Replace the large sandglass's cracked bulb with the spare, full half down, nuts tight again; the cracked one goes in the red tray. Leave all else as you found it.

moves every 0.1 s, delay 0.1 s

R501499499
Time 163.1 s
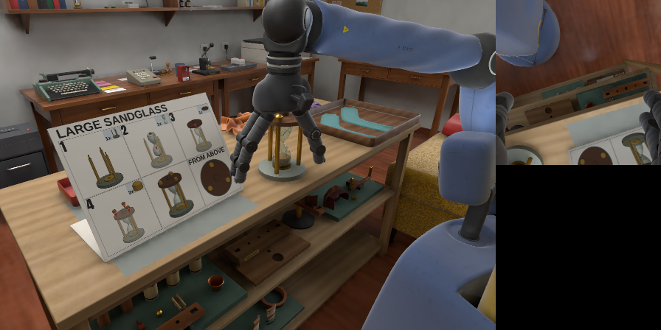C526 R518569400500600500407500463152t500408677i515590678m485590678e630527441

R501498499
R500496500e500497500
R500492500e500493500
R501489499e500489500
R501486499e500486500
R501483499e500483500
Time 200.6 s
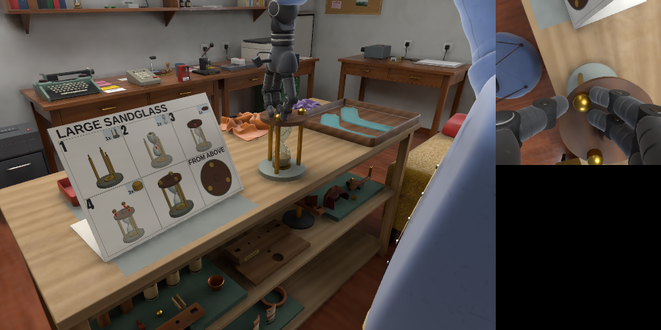C526 R524566477500600500461500592024t500476677i515522678m485523678e631451497

R500493498500522500500
R499495498500534500500
R498498499500544500500e498508508
R498500499500548500500
R498499498500549500500
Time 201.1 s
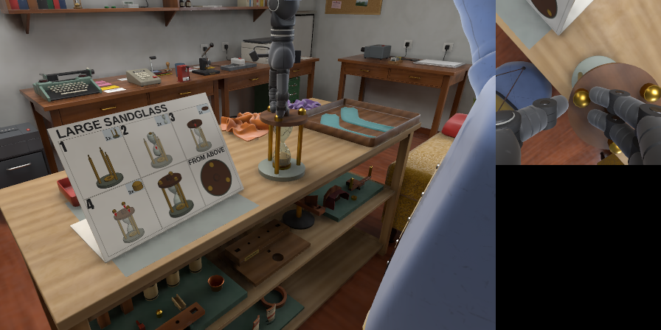C526 R524564478500600499508501600024t500476677i515522678m485523678e631452498

R499499499500549500500e497508509
R499499500500549500500
R499499499500549500500
R499499500500549499500e497509507
R499499501500548499500
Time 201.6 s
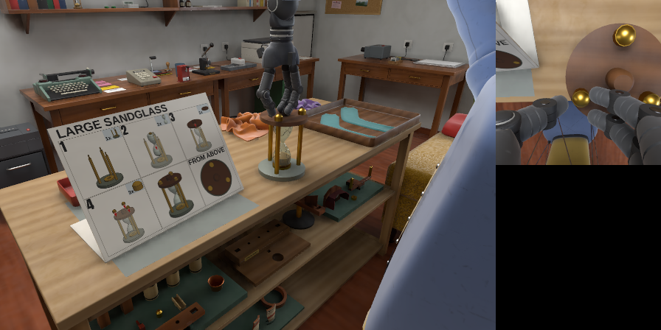C526 R523564478499600499584501554024t500476677i515523678m485523678e630456503

R500499500501549500500e499508507
R500499500501549500500
R501499501500549500500e499508508
R501499501500549500500
R501499500500549500500e500508507
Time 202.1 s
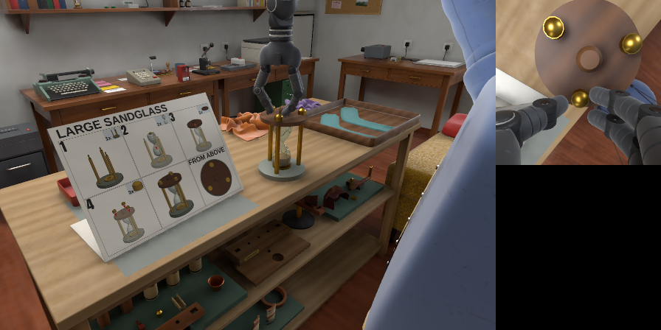C526 R523564479500600500594500467024t500476677i515523678m485523678e629460506

R501499499500549500500
R501499499500549500500
R501499499500549500500e499507507
R502499499500549499500
R502498498500548499500e500507505
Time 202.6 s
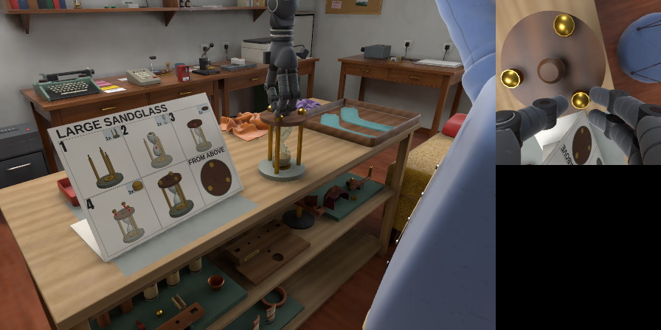C526 R524564479499600500531500405024t500476677i515523678m485523678e629464509

R501499498500547500500e501505503
R501498498500546500500e504493495
R501498498500546500500e504493495
R501498497500548500500
R501499498500549500500e500508506
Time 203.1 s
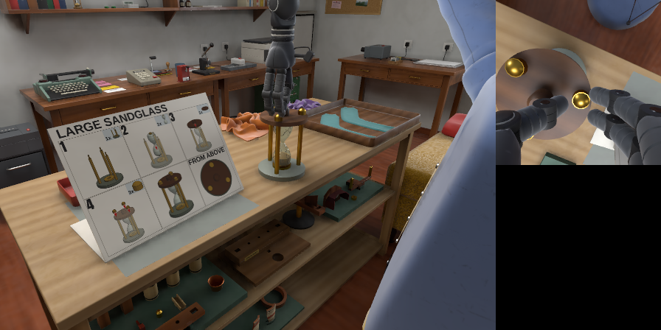C526 R525564479500600500447500415024t500476677i515523678m485523678e630463508

R501500499500549500500
R500499497500548500500e499505505
R500499497500546500500e502493494
R500498496500545500500e502492493
R500498496500546500500
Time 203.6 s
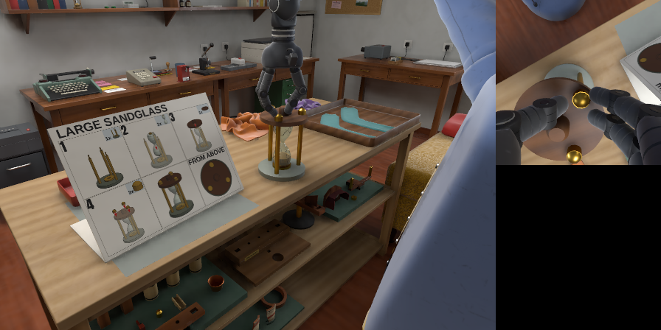C526 R525564479500600500401500488024t500476677i515523678m485523678e630464509

R500499497500545500500e500504503
R500500498500537500500e503493494
R500499497500527500500e503491492
R500501497500515500500
R500505499
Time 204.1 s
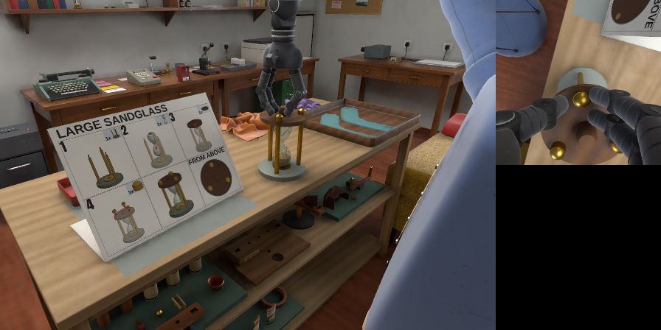C526 R525564478500600500418500557024t500476677i515523678m485523678e630461506

R500507500
R500506499
R500504498
R500502498
R500501498
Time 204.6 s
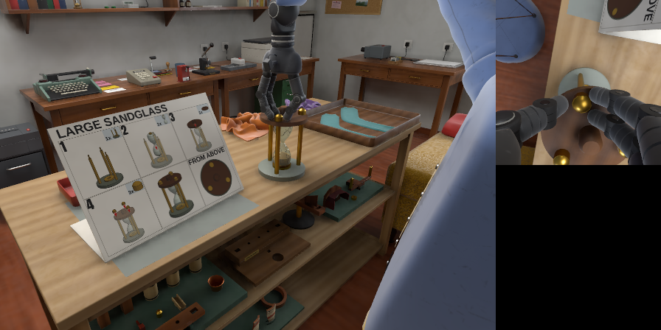C526 R525567478501600500420501560024t500476677i515523678m485523678e629463508

hold
R500499499
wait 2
Rt500502500i500499500m500498500
Rt500506500i500495500m500494500
hold
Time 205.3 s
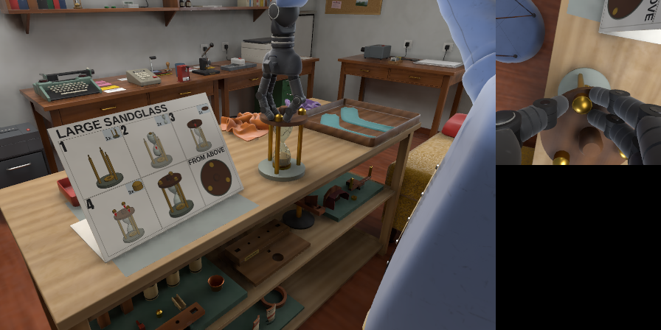C526 R525568478501600500420501560023t500477677i515522678m485522678e629463508

Rt500506500i500495500m500494500
Rt500506500i500500499m500499500
Rt500502499i500499499m500498499
Rt500507497i500494498m500493497
Rt500511495i500489497m500488496
Rt500512495m500488496
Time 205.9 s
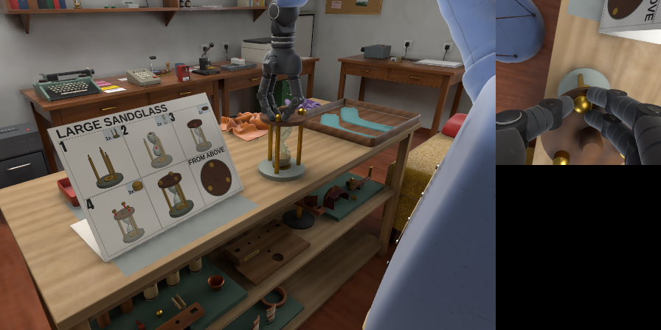C526 R525568478501600500420501560013t500483677i515519678m485519678e629463508

hold
Rt500512495i500491497m500489496
hold
Rt500513495i500490497
Rm500488496
R500499498500495500500t500513494
R501499499500488500500i500489496
R501499499500479500500t500514494e503497498
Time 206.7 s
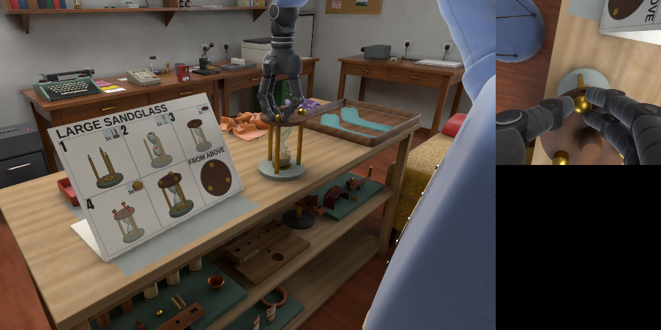C526 R525568478500600500418501558011t500484676i515517678m485517678e629463508

R501499499501470500500m500488495
R501498500501464500500e503496496
R500498500500463500500
R500498500500463500500e502496497
R500498499500463500500
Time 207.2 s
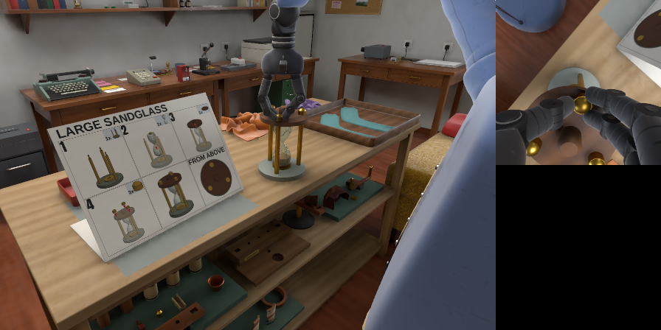C526 R525568478500600500400500507011t500484676i515517678m485517678e630461506

R499498499500463500500e501495496
R499498500500463500500
R499498499500463500500e501495495
R499498499500464500500
R499498499501464500500
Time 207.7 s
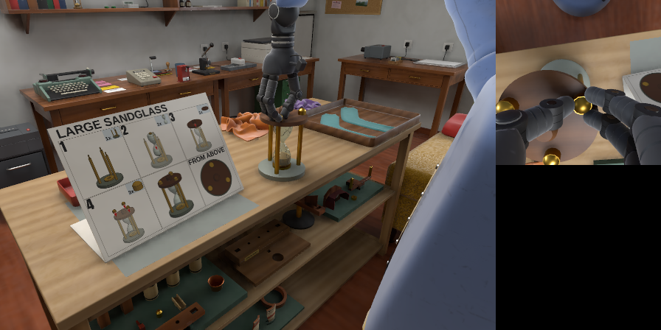C526 R525568479500600500419500442011t500484676i515517678m485517678e630458503

R499498499500463500500e501496496
R499498498500463500500
R500499498500463501500e502495496
R500499498500463501500
R499498497500463500500
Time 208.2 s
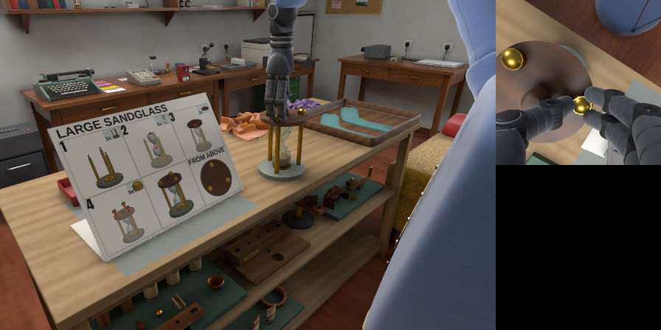C526 R524568479500600500474500404011t500484676i515517678m485517678e631454500

R499499497500463500500e498509508
R499498497500464500500
R499498498500464500500
R499499497501463500500
R500499498500463500500
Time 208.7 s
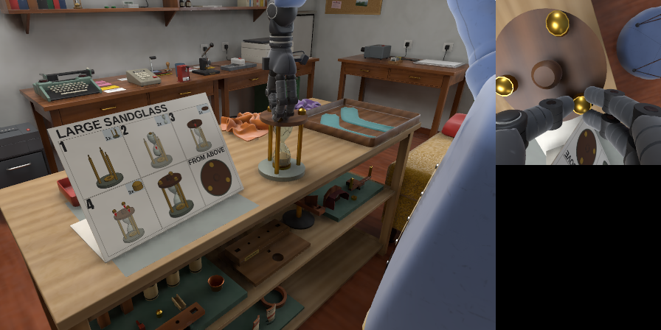C526 R524568479500600500541500409011t500483676i515516678m485517678e630455501

R500498498500463500500e501496496
R500498497500464500500e500503503
R500498497500464500500e499509509
R500499498500463500500
R500499497500463500500
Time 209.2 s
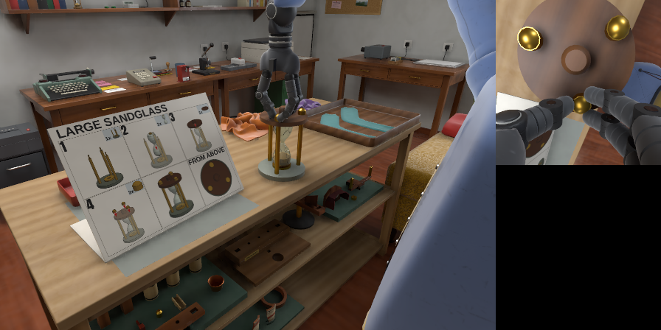C526 R523568479500600500589500455011t500484676i515516678m485516678e629455501

R500498497500464500500e500496496
R500498497500464500500
R500498497500463500500
R501498497500463500500e500508508
R501498497500463500500
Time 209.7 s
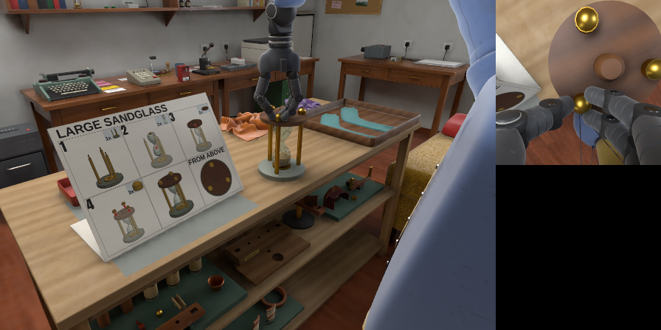C526 R523568478500600500598500522011t500484676i515516678m485516678e629453499

R501498497500464500500
R501497497500464500500
R501497497500463500500
R501497498500463500500
R502497498500463500500e501507507
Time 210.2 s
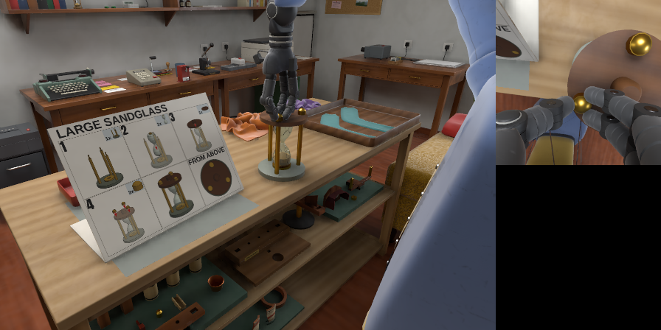C526 R523568478500600500562500578010t500484676i515517678m485517678e630453499

R502497498500463500500
R502497498500463500500
R502497498500463500500
R501497499500464500500
R501497499500468500500
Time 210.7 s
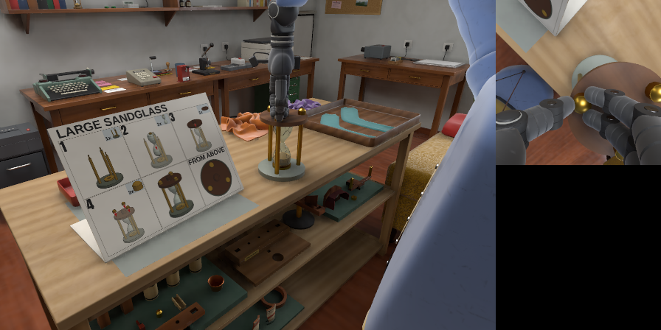C526 R524567477500600499498501600010t500484676i515517678m485516678e630454500

R501497499501475500500e501495495
R501497499501485500500
hold
R500498499
R500498499500500500500
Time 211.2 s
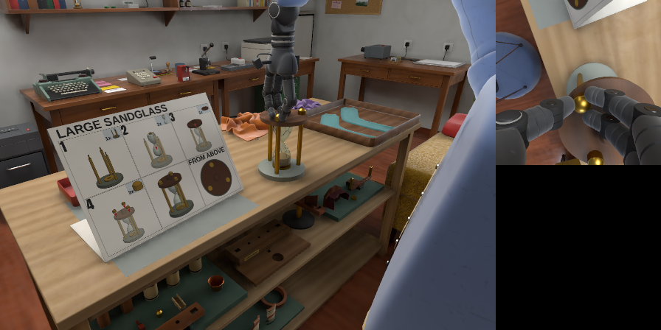C526 R524567477500600500461500592010t500484676i515517678m485516678e631452498

hold
Rt500513494m500490497
Rt500506497i500495498m500495498
Rt500499500i500501500m500501500
Rt500498500i500502500m500502500
Rt500498500i500503500m500503500
Rt500497500i500504500m500504500
Rt500495500i500505500m500505500
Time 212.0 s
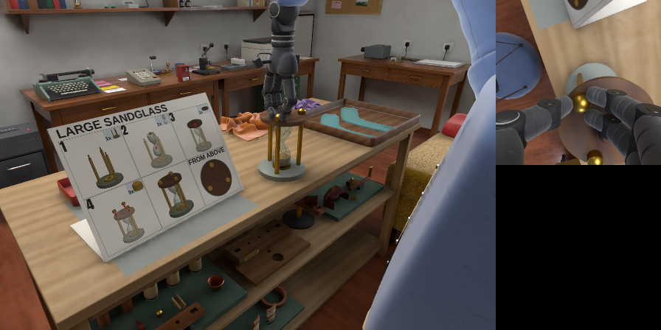C526 R524567477500600500461500592016t500481676i515519678m485519678e631452498

Ri500503500m500503500
Rt500497500i500501500
hold
Rt500499500
R500498498
hold
R500496499
R500493499
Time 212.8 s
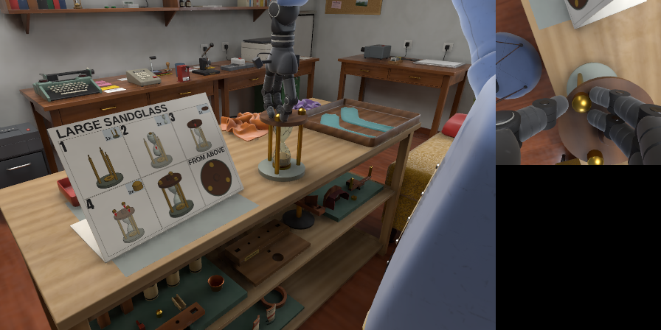C526 R524567477500600500461500592024t500476677i515523678m485523678e631452498

R500492498500507500500
R500493498500517500500
R499495498500530500500e499503503
R498497498500541500500
R498498498500547500500
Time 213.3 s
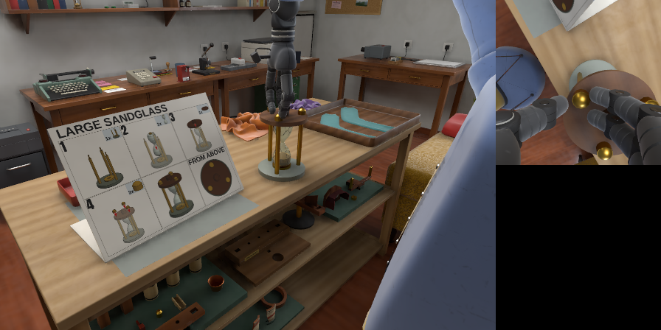C526 R524564477500600500484500599024t500476677i515523678m485523678e632452498

R499499500500549499500e497509508
R499499500500549500500
R498499499500548500500e498508508
R499499500500549500500
R499498500500549500500
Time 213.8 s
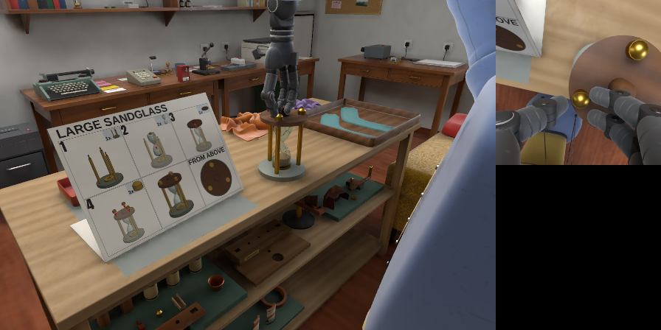C526 R523564478500600499567501574024t500476677i515523678m485523678e630456502

R499499500500549500500e498508508
R499499500500549500500
R500499500501550499500
R500499500500549499500e498508507
R500499500500549500500
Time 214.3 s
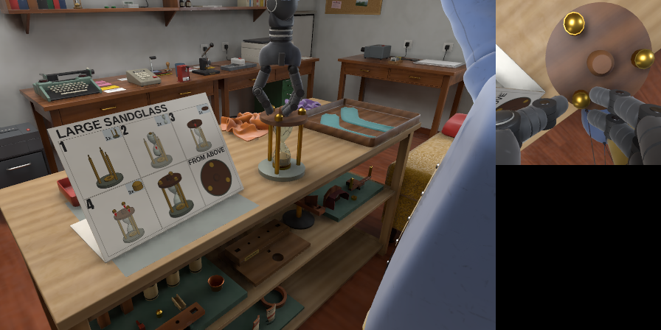C526 R523564479500600500600500492024t500476677i515523678m485523678e629460506

R501499500500549500500e501508507
R502499500500549500500
R501498499500549500500
R501498499500549499500e499507506
R501499499500548499500
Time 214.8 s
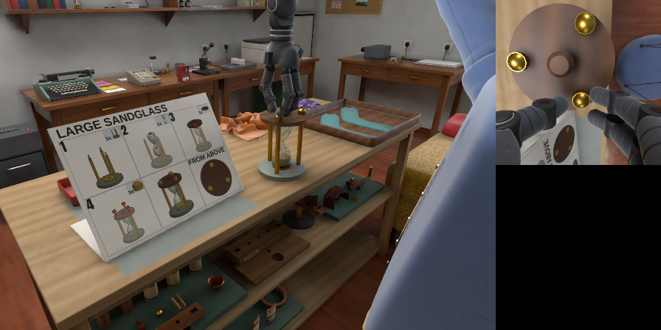C526 R524564479499600500554500416024t500476677i515523678m485523678e629464510

R501498498501546500500e501504503
R502499498501545500500e504494495
R502499498500544500500e504493494
R501498498500545500500
R501499499500547500500e501507506
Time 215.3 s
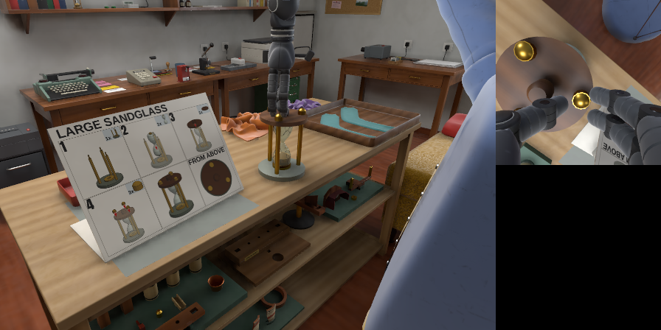C526 R524564479500600501472500404024t500476677i515523678m485523678e629463508

R501500499500548500500
R501499497500547500500e501507506
R501498497500545500500e504495496
R501498497500546500500e504491493
R501498496500548500500
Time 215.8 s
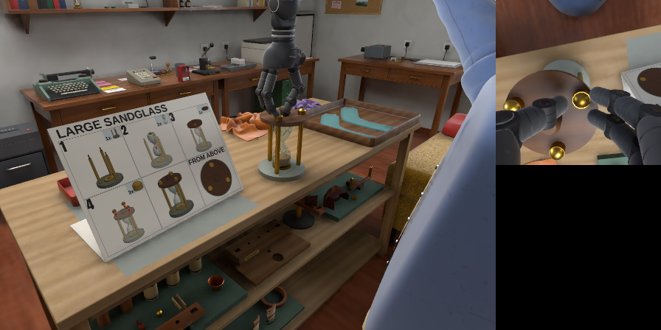C526 R525564479500600500409500460024t500476677i515523678m485523678e630464509

R500500497500549500500e500507506
R500500498500549500500
R499498497500543500500e501498499
R499498497500533500500e505486488
R500500497500521500500e505483486
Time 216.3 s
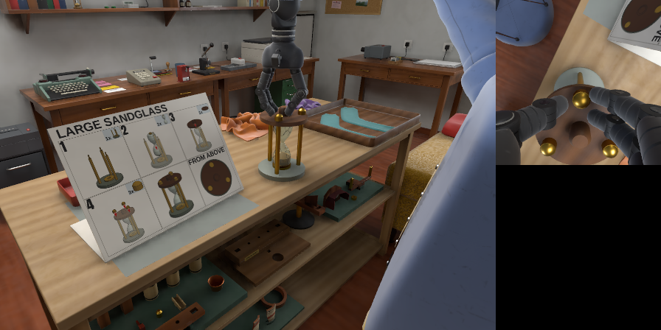C526 R525564478501600500410501544024t500476677i515523678m485523678e629464509

R501503497e504490491
R500506499
R500507499
R500505499
R500503498
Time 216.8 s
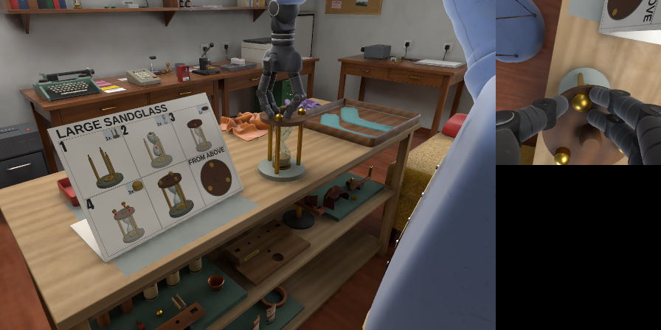C526 R525567478501600500420501560024t500476677i515523678m485523678e630459505

R500501498e501500501
hold
hold
hold
R500499499
Rt500501500i500499500m500499500
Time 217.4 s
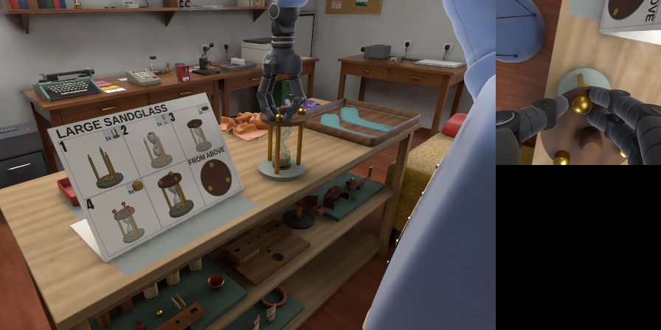C526 R525568478501600500420501560024t500476677i515523678m485523678e630459505

Rt500505500i500495500m500495500
hold
Rt500505500i500495500m500495500
Rt500505500i500500499m500500499
Rt500501499i500498499m500499499
Rt500506498i500494498m500494498
Rt500510496i500489497m500489497
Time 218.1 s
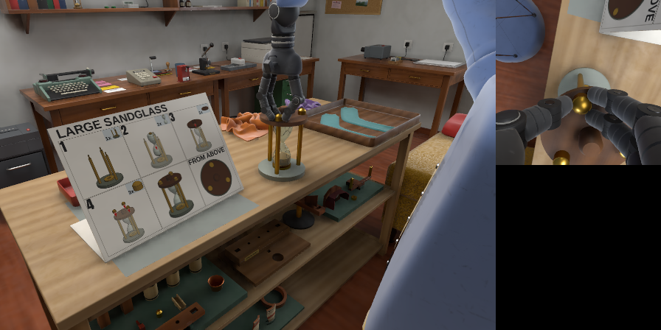C526 R525568478501600500420501560016t500482677i515520678m485520678e630459505

Rt500513494i500487496m500487496
Rt500513494
hold
Rt500513495
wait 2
R500498499500496500500
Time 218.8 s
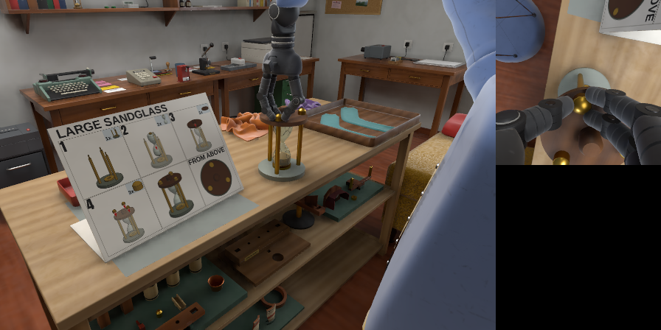C526 R525568478500600500420501560012t500483676i515518678m485517678e630459505

R500498499500488500500
R501498499500478500500
R501498500501470500500e503497496
R501498500501465500500
R501498500500463500500e503495496
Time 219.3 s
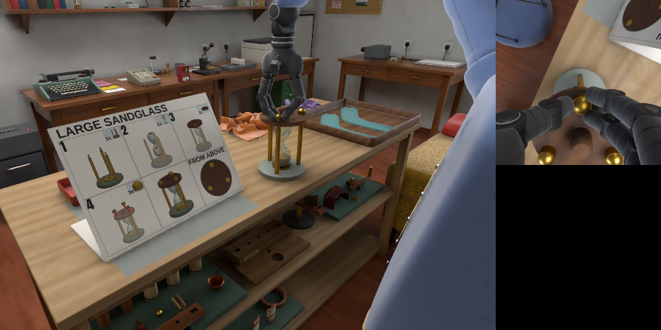C526 R525568478500600500406500533012t500483676i515517678m485517678e630459504

R500498500500463500500
R500498500500464500500e502495496
R500498500500464500500
R500498500500463500500e501496495
R500499500500463500500
